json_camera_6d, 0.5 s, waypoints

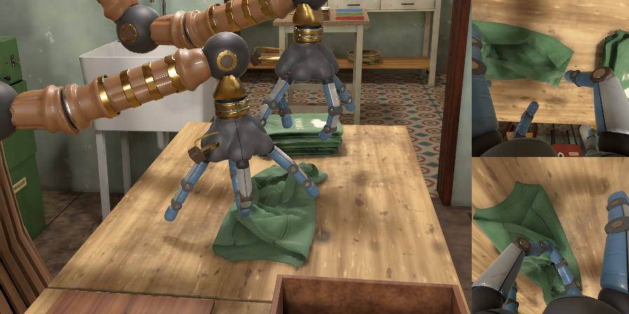R 14 93 1102, 11 93 35, -16 -33 93, 0, tips 0 -11 175, 135 0 167, 0 9 174, -135 0 167. L 147 -66 1266, 1 94 35, -63 -26 73, 85, tips 0 52 179, 146 0 157, 0 -53 179, -146 0 157. Camera 500, -3 -94 -34
{"right": {"position": [0.014, 0.093, 1.102], "rotation": [-0.982, 0.156, -0.110, -0.157, -0.335, 0.929], "gripper": 0.000, "thumb": [0.000, -0.011, 0.175], "index": [0.135, 0.000, 0.167], "middle": [0.000, 0.009, 0.174], "ring": [-0.135, 0.000, 0.167]}, "left": {"position": [0.147, -0.066, 1.266], "rotation": [-0.772, 0.225, -0.594, -0.635, -0.263, 0.726], "gripper": 0.085, "thumb": [0.000, 0.052, 0.179], "index": [0.146, 0.000, 0.157], "middle": [0.000, -0.053, 0.179], "ring": [-0.146, 0.000, 0.157]}}

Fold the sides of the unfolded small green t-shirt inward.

{"right": {"position": [-0.003, 0.096, 1.099], "rotation": [-0.981, 0.159, -0.110, -0.157, -0.328, 0.932], "gripper": 0.000, "thumb": [0.000, -0.006, 0.173], "index": [0.121, 0.000, 0.175], "middle": [0.000, 0.002, 0.171], "ring": [-0.119, 0.000, 0.176]}, "left": {"position": [0.148, -0.062, 1.265], "rotation": [-0.760, 0.227, -0.609, -0.650, -0.274, 0.709], "gripper": 0.084, "thumb": [0.000, 0.052, 0.179], "index": [0.146, 0.000, 0.157], "middle": [0.000, -0.053, 0.179], "ring": [-0.146, 0.000, 0.157]}}
